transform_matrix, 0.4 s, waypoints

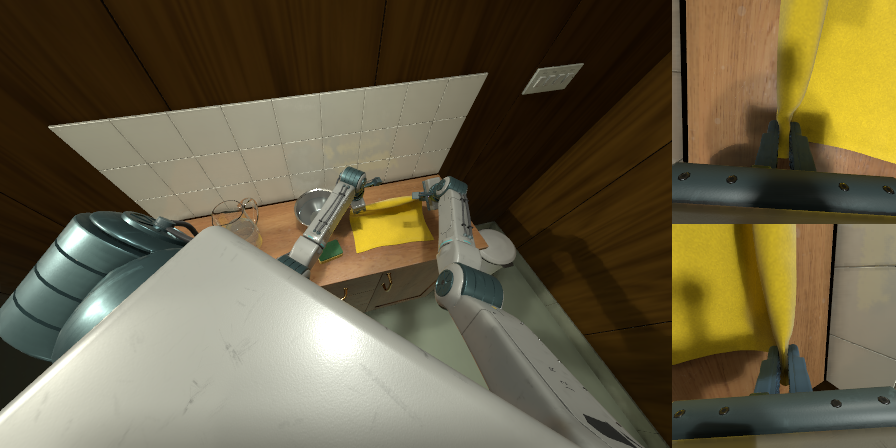R 808 53 900, 46 35 -82, 57 59 57, 8. L 635 258 871, 22 -3 -97, -68 -72 -14, 10. Camera 117 39 1594, 47 29 -83, 52 -85 0
right matrix: -0.684 0.568 0.458 0.808 0.726 0.594 0.347 0.053 -0.075 0.570 -0.818 0.900; gripper: 0.008
left matrix: 0.696 -0.683 0.223 0.635 -0.696 -0.718 -0.027 0.258 0.179 -0.136 -0.974 0.871; gripper: 0.010

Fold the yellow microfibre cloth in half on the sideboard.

right matrix: -0.707 0.611 0.356 0.780 0.706 0.641 0.302 0.027 -0.044 0.464 -0.884 0.881; gripper: 0.006
left matrix: 0.698 -0.681 0.221 0.621 -0.696 -0.718 -0.015 0.246 0.169 -0.143 -0.975 0.858; gripper: 0.007
